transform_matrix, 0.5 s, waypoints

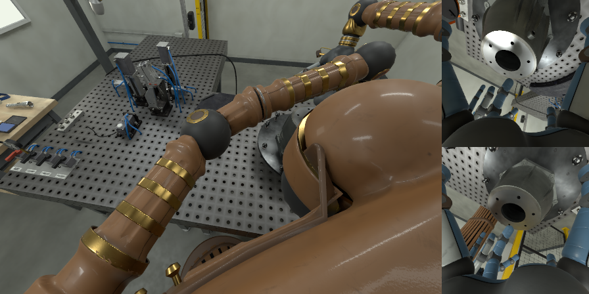R 332 -775 393, -20 36 -91, -87 -50 0, 195, tips 0 -141 159, 139 0 161, 0 139 161, -19 0 179. L 264 -654 393, 22 -35 -91, -46 79 -41, 140, tips 0 141 159, 139 -3 161, 0 -19 179, -139 0 161. Camera 93 -52 845, 48 -34 -81, -58 -81 0
right matrix: 0.456 -0.866 -0.203 0.332 -0.790 -0.499 0.355 -0.775 -0.409 -0.001 -0.912 0.393; gripper: 0.195; thumb: 0.000 -0.141 0.159; index: 0.139 0.000 0.161; middle: 0.000 0.139 0.161; ring: -0.019 0.000 0.179
left matrix: -0.863 -0.458 0.216 0.264 -0.506 0.788 -0.350 -0.654 -0.010 -0.411 -0.911 0.393; gripper: 0.140; thumb: 0.000 0.141 0.159; index: 0.139 -0.003 0.161; middle: 0.000 -0.019 0.179; ring: -0.139 0.000 0.161

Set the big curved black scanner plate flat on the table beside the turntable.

right matrix: 0.435 -0.880 -0.191 0.347 -0.806 -0.475 0.352 -0.771 -0.401 0.001 -0.916 0.397; gripper: 0.171; thumb: 0.000 -0.097 0.179; index: 0.091 0.000 0.179; middle: 0.000 0.091 0.179; ring: -0.052 0.000 0.179
left matrix: -0.801 -0.566 0.198 0.310 -0.596 0.720 -0.355 -0.615 0.058 -0.402 -0.914 0.391; gripper: 0.105; thumb: 0.000 0.089 0.179; index: 0.091 0.000 0.179; middle: 0.000 -0.033 0.179; ring: -0.091 0.000 0.178
